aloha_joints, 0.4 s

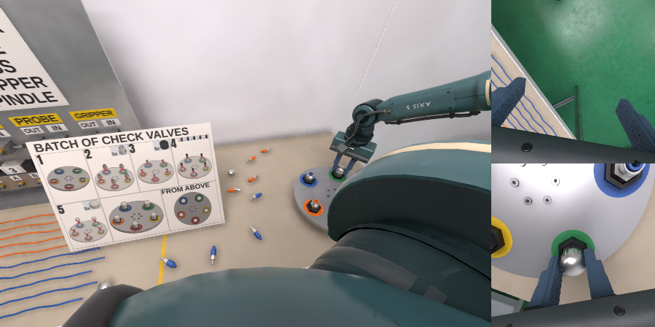R joints 18 109 -54 104 -78 53 -111, 275 -557 76, 0 0 -100, 95 32 0, 27. L joints 102 107 -77 131 -76 110 -129, 237 424 265, 0 0 -100, -42 91 0, 110. Torso joints 450. Base. Head -34 45. Camera 97 -46 531, 59 -40 -70, -56 -83 0
[1.782, 1.871, -1.351, 2.293, -1.328, 1.925, -2.246, 1.00, 0.317, 1.904, -0.943, 1.810, -1.354, 0.926, -1.933, 0.25, 0.450, 0.000, 0.000, 0.000, -0.599, 0.780]

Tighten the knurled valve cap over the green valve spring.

[1.782, 1.871, -1.351, 2.293, -1.328, 1.925, -2.246, 1.00, 0.307, 1.904, -0.938, 1.809, -1.352, 0.921, -1.818, 0.19, 0.450, 0.000, 0.000, 0.000, -0.598, 0.780]
